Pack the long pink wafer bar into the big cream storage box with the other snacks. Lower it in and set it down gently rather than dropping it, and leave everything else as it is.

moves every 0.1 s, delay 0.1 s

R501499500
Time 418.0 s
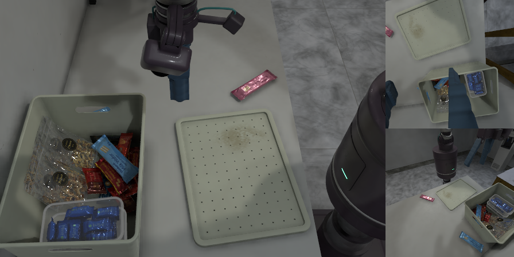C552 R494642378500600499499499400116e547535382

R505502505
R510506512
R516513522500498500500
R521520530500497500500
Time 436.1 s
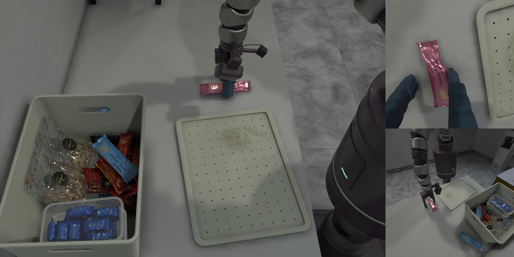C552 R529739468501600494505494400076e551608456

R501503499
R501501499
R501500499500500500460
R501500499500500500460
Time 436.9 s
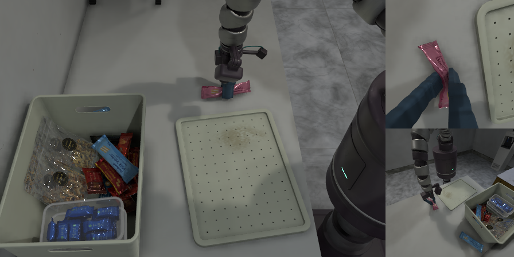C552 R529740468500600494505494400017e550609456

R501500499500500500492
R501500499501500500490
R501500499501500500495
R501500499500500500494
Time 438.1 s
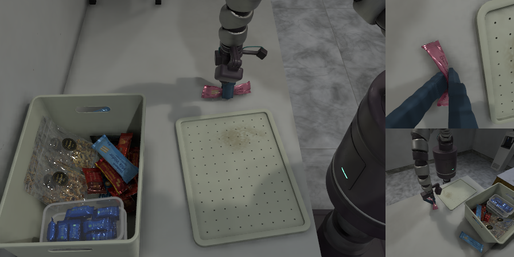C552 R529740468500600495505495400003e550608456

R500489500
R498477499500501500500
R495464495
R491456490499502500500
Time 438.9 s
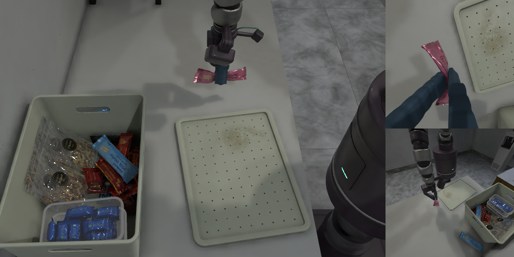C552 R520714460500600496496496400004e551586450

R490482489
R498494495
hold
hold
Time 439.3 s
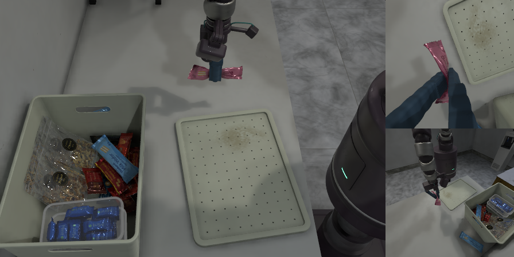C552 R517710458500600495492495400004e549583448

hold
hold
hold
hold
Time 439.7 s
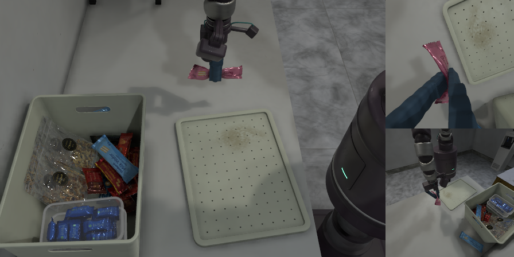C552 R518710457500600495492495400004e549583448

hold
hold
hold
hold
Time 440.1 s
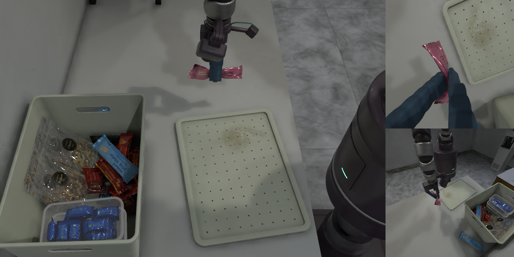C552 R518710457500600495492495400004e549583448

hold
R495491494500503500500
R489481489500505500500
R484470482501508500500
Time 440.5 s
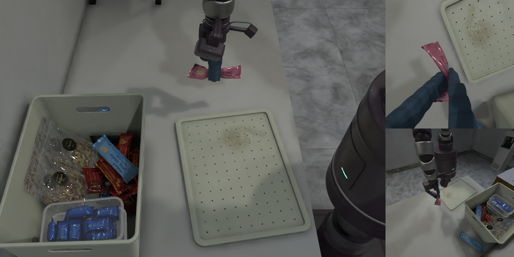C552 R515706455500600495488495401004e548580446

R479462477501510501500
R473460473500511501500
R469463472500512500500
R466468469500512499500
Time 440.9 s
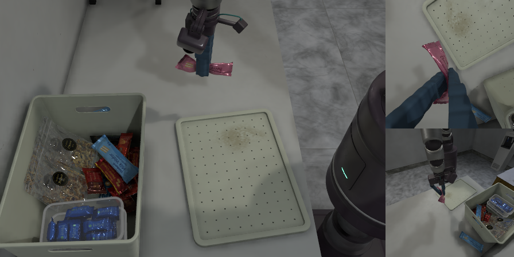C552 R505691445499600497472496404004e544568435

R462472467500511500500
R460477467500511501500
R459482466500512501500
R458486466501512501500
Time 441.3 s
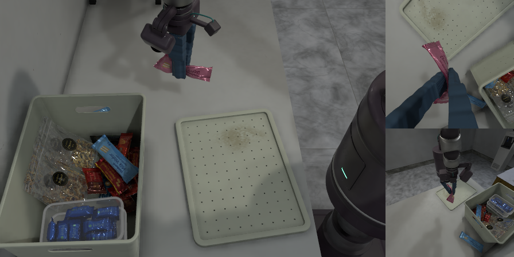C552 R488681431499600497456497410004e533565421

R461490465501512501500
R460492466501512501500
R460495465500511501500
R458499464501511502500
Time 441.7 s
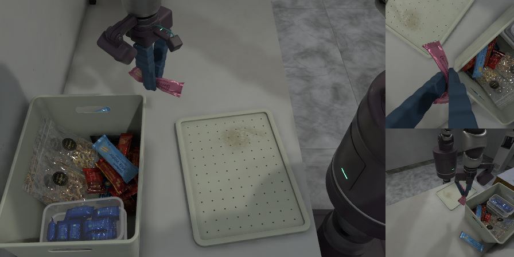C552 R470678417499600498441498420004e520569406

R459500464501512502500
R458501463501511502500
R457503464501510502500
R460514465501508502500
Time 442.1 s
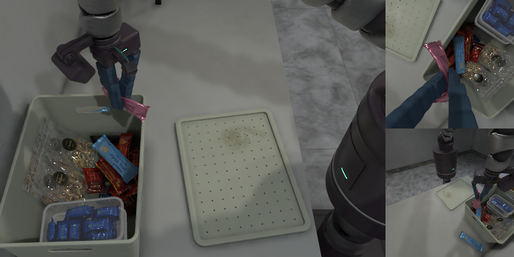C552 R452679401499600499428499431004e507580390

R466526472501505502500e477545480
R479539483500503503500e484541492
R491549493e492536498
R499555499e495534501
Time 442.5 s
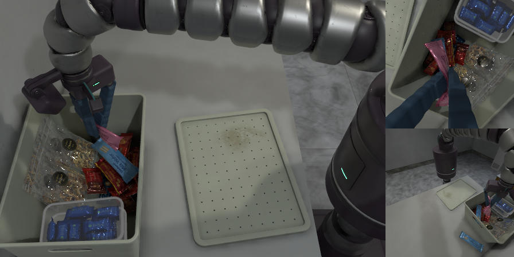C552 R442695392499600500425499434004e499600384

R500554501
R503550502
R502541502
R502531502
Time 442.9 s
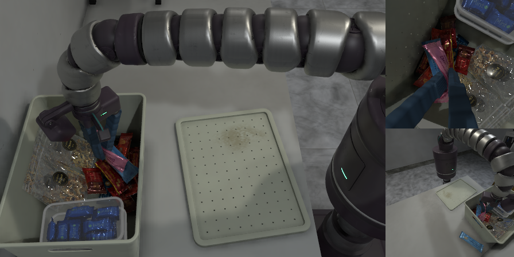C552 R442716392498600499425498434004e497614385

R500522502
R499514501
R500512501
R500509501
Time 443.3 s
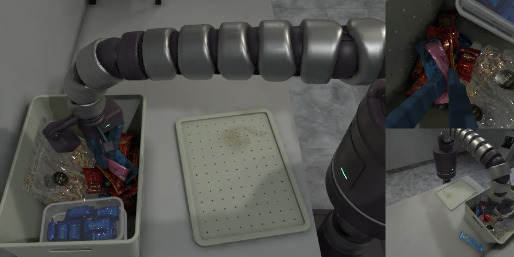C552 R442724392497600499425497434004e497621385

R500506500
R500502500
hold
hold
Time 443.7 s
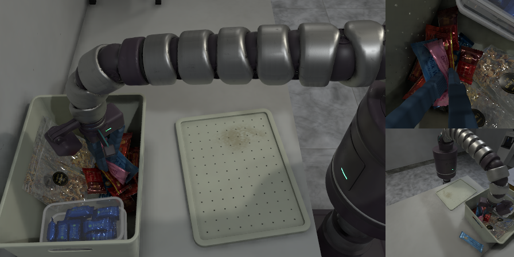C552 R441727392497600499425497434004e497623385

hold
hold
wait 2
R501498501
hold
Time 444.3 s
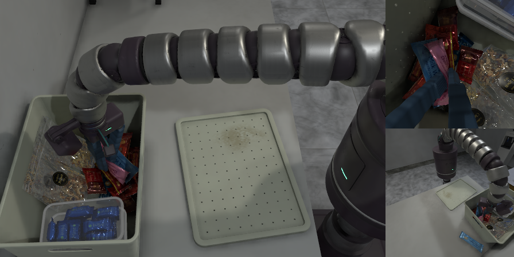C552 R441726392497600499425497434004e497623385

hold
hold
hold
R500499499500500500524
R499498499500500500536
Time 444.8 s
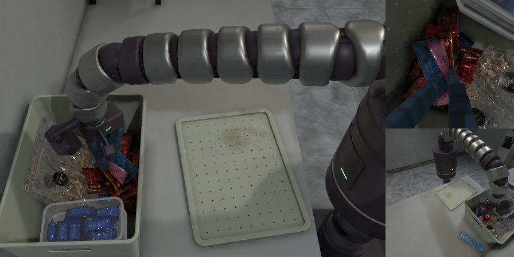C552 R441727392497600499425497434008e497623385

R498496498
R498492498500500500528
R499484498
R500474499500500500508
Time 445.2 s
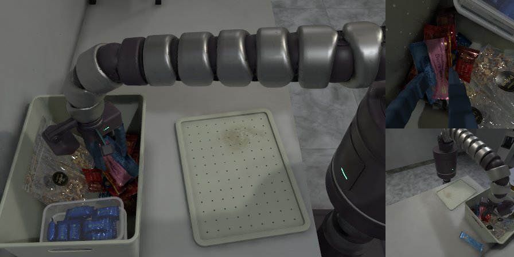C552 R440724392497600500424497434050e497623385

R500460499
R499451500
R500445499
R503445499500500499506
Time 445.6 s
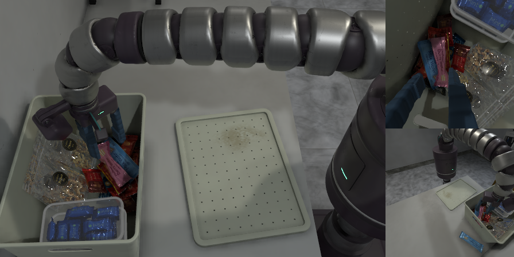C552 R440705391496600500425496434058e498606384

R505445500
R506446502500500498524
R509446501
R514451500500500498519
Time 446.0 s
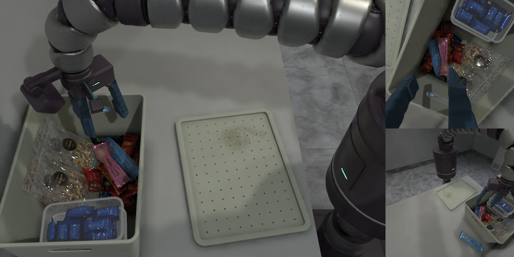C552 R442682391496600500425497434088e502588385

R513459500
R510474500
R505486500
hold
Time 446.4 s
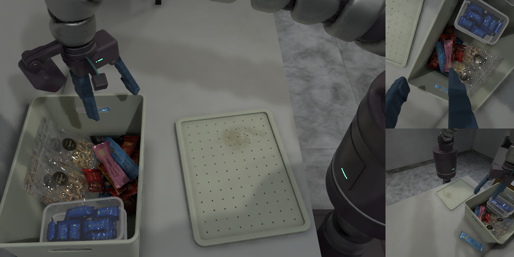C552 R447670391496600500425497434093e506577385

hold
hold
hold
hold
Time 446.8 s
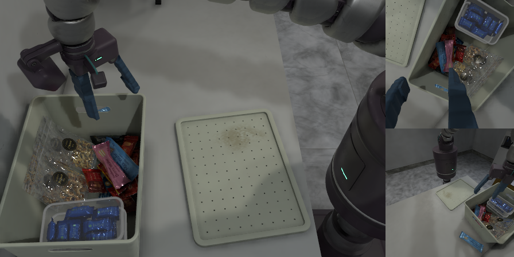C552 R446670391497600500425498434093e506578385

hold
hold
hold
hold
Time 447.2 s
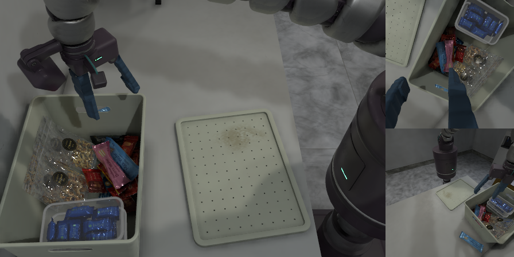C552 R447670391497600500425498434093e506578385

hold
hold
hold
hold
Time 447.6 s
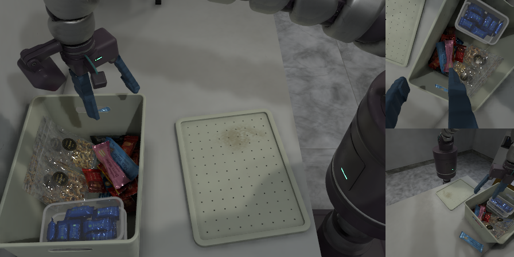C552 R447670391497600500425498434093e506578385

done
